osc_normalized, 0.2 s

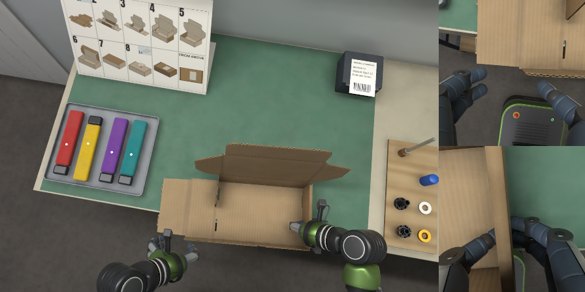R 583 -120 789, 22 -1 -98, 11 -99 4, 3, tips 0 -16 144, 12 5 145, -12 5 146. L 463 228 839, 35 2 -94, 6 -100 0, 61, tips 0 40 145, 12 -39 146, -12 -38 147. Base. Camera 509 127 1760, 25 4 -97, 18 -98 1

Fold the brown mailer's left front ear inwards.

[0.000, 0.000, 0.000, 0.000, 0.000, 0.000, 1.00, 0.000, 0.000, 0.000, 0.000, 0.000, 0.000, 0.000, 0.000, 0.000, -0.001, 0.000, -0.005, -0.003, 0.011, 0.000, 0.03, 0.000, 0.000, 0.000, 0.000, 0.000, 0.000, 0.000, 0.000, 0.000, 0.000, 0.000, 0.000]
